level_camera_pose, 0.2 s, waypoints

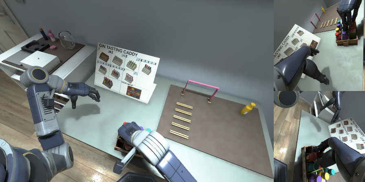R -42 572 185, -1 100 3, -64 -3 77, 15, tips 15 29 124, 24 60 126, 6 59 126, -10 43 56, -22 42 51. L -249 528 352, 0 100 0, -92 0 -39, 96, tips 15 12 123, 21 -106 124, 4 -106 125, -13 -107 122, -28 -104 102. Base. Camera 710, 0 78 63, 100 0 0
R490643296499600503436497577015t500500500i500500500m500500500r500500500l500500500 L438632338500600500408500461096t500500500i500500500m500500500r500500500l500500500 B500500500

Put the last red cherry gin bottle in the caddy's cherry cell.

R490647296499600503436497577001t501510497i499495498m500495498l501500501
